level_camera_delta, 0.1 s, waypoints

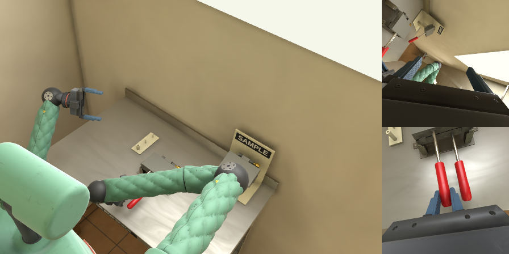R -167 1279 791, 34 82 46, 80 0 -60, 23. L -300 1028 1074, 99 0 -16, 7 -92 39, 110. Camera 1348, 7 72 69, 100 -10 0

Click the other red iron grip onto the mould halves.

R504500506500500500477 L500500500501500501500
